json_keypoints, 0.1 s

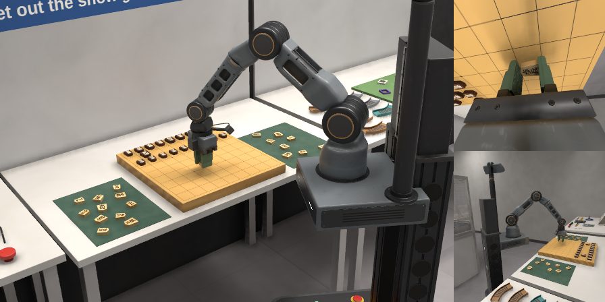R 466 -235 75, 0 0 -100, -52 86 0, 29. Base. Camera 518 1542 968, -7 -90 -44, -100 9 -3
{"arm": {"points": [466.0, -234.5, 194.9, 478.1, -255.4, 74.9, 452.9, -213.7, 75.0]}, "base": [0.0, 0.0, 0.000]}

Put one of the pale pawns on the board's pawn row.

{"arm": {"points": [466.5, -234.6, 191.5, 476.7, -252.5, 71.5, 455.1, -216.9, 71.6]}}
